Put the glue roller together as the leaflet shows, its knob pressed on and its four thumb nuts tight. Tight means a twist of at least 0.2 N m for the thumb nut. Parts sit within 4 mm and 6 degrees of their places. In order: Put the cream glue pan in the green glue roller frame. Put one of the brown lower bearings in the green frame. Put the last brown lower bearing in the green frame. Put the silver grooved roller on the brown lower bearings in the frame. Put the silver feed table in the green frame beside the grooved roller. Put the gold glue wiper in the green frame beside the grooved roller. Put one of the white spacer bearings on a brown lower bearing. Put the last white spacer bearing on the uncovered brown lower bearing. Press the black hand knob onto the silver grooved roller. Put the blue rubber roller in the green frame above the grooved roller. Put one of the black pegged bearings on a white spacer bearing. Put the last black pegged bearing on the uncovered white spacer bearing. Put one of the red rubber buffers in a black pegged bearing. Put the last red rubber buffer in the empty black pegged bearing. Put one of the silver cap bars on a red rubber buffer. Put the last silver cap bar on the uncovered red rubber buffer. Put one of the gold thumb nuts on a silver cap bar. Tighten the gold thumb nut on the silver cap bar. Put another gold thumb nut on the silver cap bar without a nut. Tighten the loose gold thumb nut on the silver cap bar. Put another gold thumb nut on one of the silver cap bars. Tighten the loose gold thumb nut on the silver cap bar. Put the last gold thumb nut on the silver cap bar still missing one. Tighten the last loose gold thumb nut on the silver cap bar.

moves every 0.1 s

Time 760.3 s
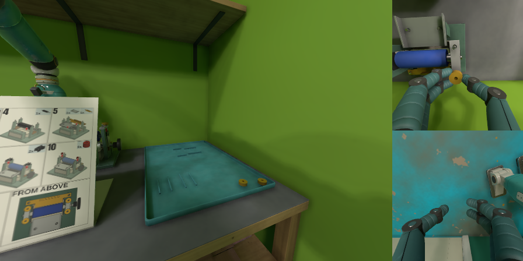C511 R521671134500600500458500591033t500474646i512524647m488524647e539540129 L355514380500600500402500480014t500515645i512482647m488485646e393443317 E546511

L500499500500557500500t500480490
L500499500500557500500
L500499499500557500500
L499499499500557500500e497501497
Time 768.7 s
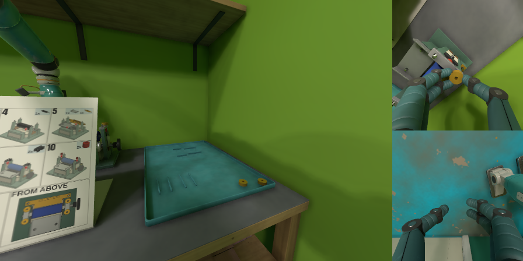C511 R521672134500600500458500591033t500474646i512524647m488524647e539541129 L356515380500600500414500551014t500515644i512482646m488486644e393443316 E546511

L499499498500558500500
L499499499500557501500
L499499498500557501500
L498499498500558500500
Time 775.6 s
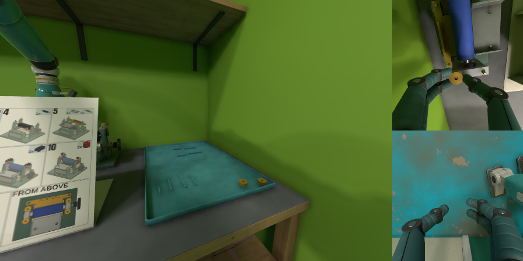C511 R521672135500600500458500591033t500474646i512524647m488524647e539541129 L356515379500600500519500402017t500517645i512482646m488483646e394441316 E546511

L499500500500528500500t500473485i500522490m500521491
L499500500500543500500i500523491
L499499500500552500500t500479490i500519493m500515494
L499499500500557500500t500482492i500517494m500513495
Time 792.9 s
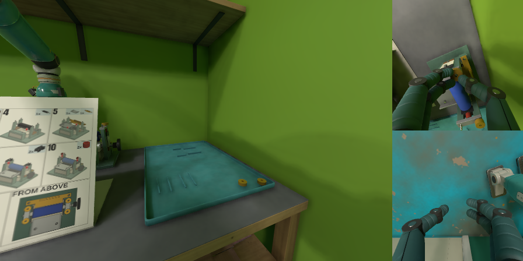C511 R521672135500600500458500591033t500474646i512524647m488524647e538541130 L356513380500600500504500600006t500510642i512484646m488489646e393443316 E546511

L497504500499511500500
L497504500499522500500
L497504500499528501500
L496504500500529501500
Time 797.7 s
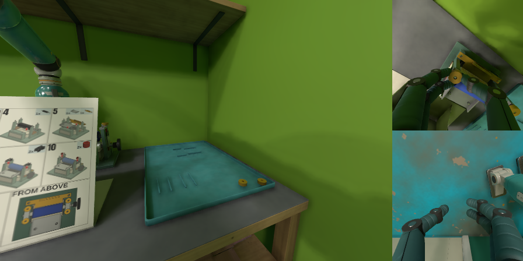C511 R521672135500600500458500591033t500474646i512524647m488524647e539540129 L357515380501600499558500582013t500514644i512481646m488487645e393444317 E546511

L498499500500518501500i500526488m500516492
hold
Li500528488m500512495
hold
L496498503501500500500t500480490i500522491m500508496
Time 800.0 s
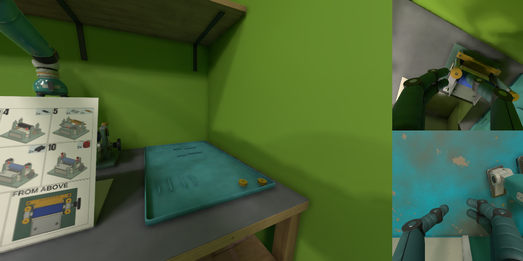C511 R521672135500600500458500591033t500474646i512524647m488524647e539540129 L356509380500600500570500571032t500525646i512476646m488476646e393442316 E546511

hold
hold
hold
Le496502498
hold
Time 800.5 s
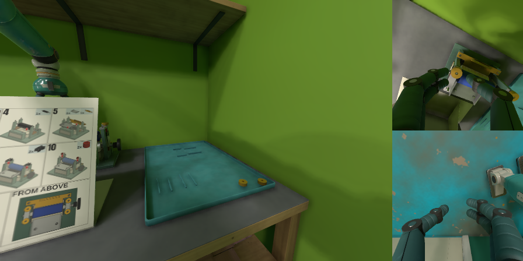C511 R522672135500600500458500591033t500474646i512524647m488524647e539541129 L356509380501600500570500571032t500525646i512476646m488476646e392443316 E546511

hold
L500500500e496503497
Le495504497
hold
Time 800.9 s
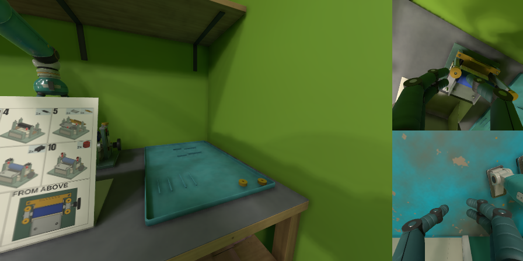C511 R521672134500600500458500591033t500474646i512524647m488524647e539540129 L356509381500600500570500571032t500525646i512476646m488476646e391444315 E546511

Le497503498
hold
Le496503498
hold
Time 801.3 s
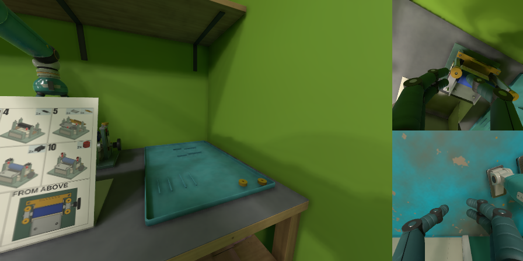C511 R522672135500600500458500591033t500474646i512524647m488524647e539541129 L356509380501600500570500571032t500525646i512476646m488476646e390445314 E546511

Le496504498
hold
Le497505498
hold
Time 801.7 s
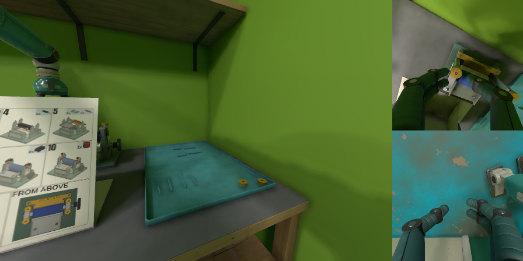C511 R521672134500600500458500591033t500474646i512524647m488524647e539540129 L356509380500600500570500571032t500525646i512476646m488476646e388446313 E546511

Le497505498
hold
hold
hold
hold
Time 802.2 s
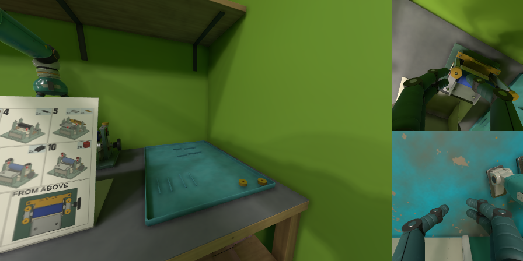C511 R521672135500600500458500591033t500474646i512524647m488524647e539540129 L356509380500600500570500571032t500525646i512476646m488476646e387448313 E546511

L512499497500501500500
L525497494e484496479
L537494491500501500500
L548492490500501500500
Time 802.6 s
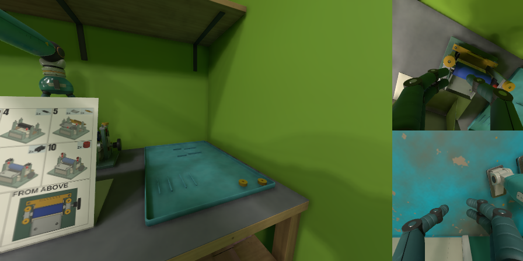C511 R522672135500600500458500591033t500474646i512524647m488524647e539541129 L366508378500600500571500570032t500525646i512476646m488476646e382446306 E546511

L555490490500501500500
L560489490500502499500
L562489488e497498493
L562490485e498500496
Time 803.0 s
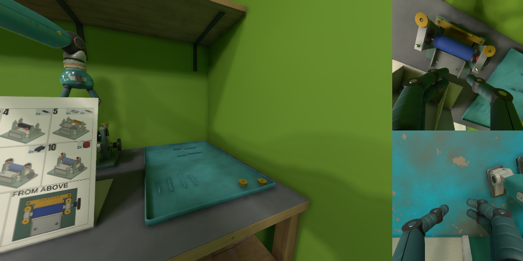C511 R521672135500600500458500591033t500474646i512524647m488524647e539541129 L391503374500600500572500569032t500525646i512476646m488476646e380443300 E546511

L563494485499501499500e502500502
L563499485499502500500e505499508
L563504485e507500512
L562507485500501499500e510500515
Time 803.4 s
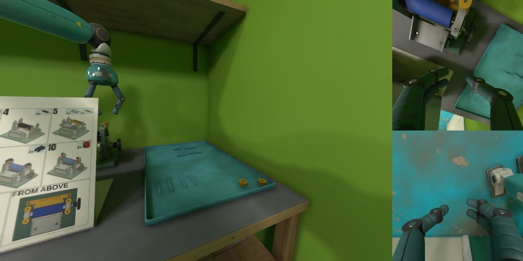C511 R522672135500600500458500591033t500474646i512524647m488524647e539541129 L419502367499600500574500568032t500525646i512476646m488476646e381443303 E546511

L560512485500502499500e513502519
L559515485499502499500
L558518487499502499500
L559521489
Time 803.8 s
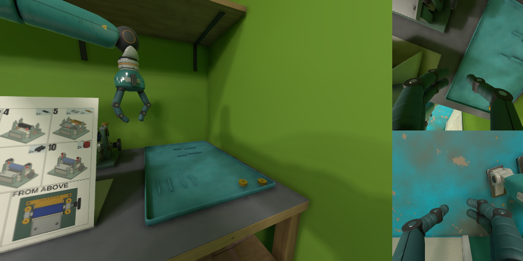C511 R522672134500600500458500591033t500474646i512524647m488524647e539541129 L445508361500600500575500566032t500525646i512476646m488476646e389444312 E546511

L560522488500502499500
L561523486
L562521485500501500500
L563518485500501500500
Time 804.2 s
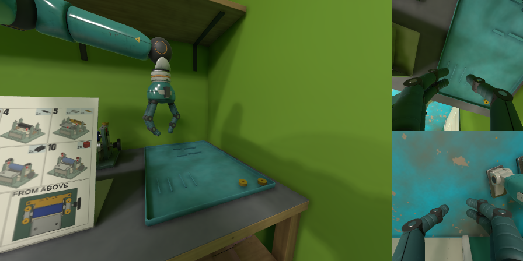C511 R521672135500600500458500591033t500474646i512524647m488524647e539541129 L468517356500600500577500564032t500525646i512476646m488476646e404447327 E546511

L563517487500502499500e550511528
L561517488500502499500e550508523
L558519489
L557523488501501500500
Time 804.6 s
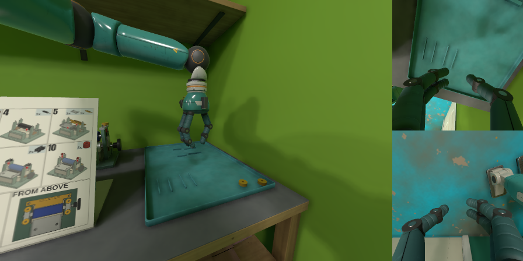C511 R522672135500600500458500591033t500474646i512524647m488524647e539541130 L495524351500600499578500562032t500525646i512476646m488476646e426452338 E546511

L558524487501502500500
L560522486
L554522488500501499500
L544524491500501499500
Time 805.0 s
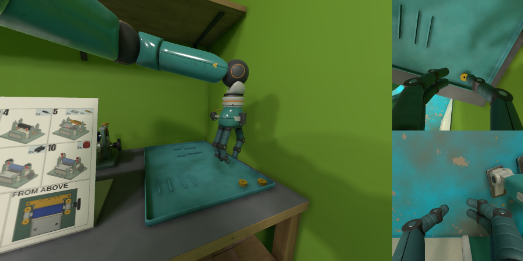C511 R521672135500600500458500591033t500474646i512524647m488524647e538541130 L523536345499600500579501561032t500525646i512476646m488476646e451460341 E546511

L527524495
L511522498
L503512500
L500504500
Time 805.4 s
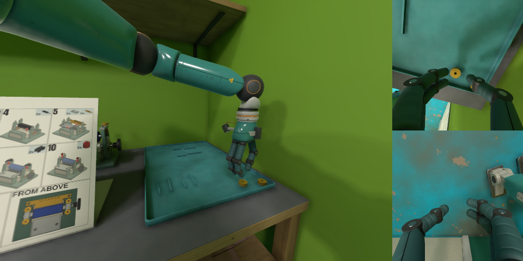C511 R521672134500600500458500591033t500474646i512524647m488524647e539541129 L531544343500600500580500560032t500525646i512476646m488476646e459466341 E546511

hold
hold
L500507497500502500500
L500513494500504500500
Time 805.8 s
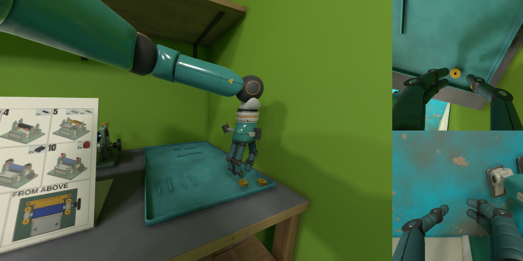C511 R521672135500600500458500591033t500474646i512524647m488524647e538541129 L531545343500600500580500560032t500525646i512476646m488476646e459466341 E546511

L500517495e505505500
L501516498
L501513499
L501508499
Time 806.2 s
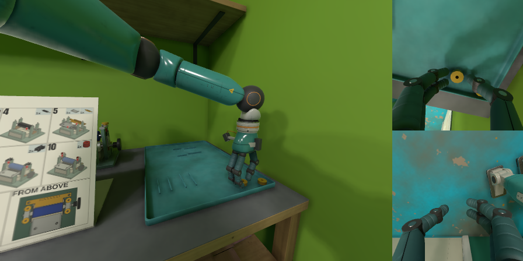C511 R521671135500600500458500591033t500474646i512524647m488524647e539540129 L531552342500600500582500557032t500525646i512476646m488476646e461468341 E546511

L500505499
hold
hold
Lt500492500i500508500m500508500
Lt500494499i500503500m500503500
